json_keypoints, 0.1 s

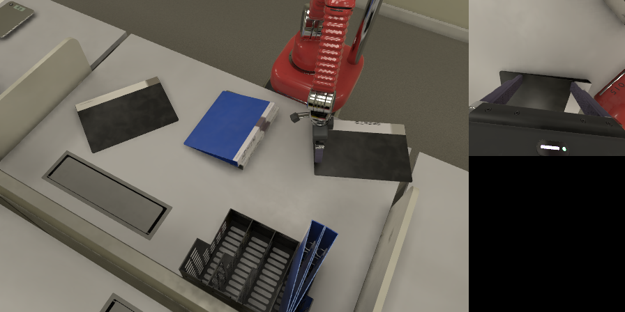R 349 183 26, -13 12 -99, -91 -40 7, 128. Camera 1155 269 1171, -45 -25 -86, -48 88 0
{"arm": {"points": [363.9, 168.8, 144.1, 416.1, 212.1, 20.6, 281.2, 153.3, 31.2]}}

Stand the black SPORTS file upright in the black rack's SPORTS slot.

{"arm": {"points": [351.5, 196.6, 160.2, 380.9, 234.9, 37.9, 286.3, 184.4, 46.6]}}
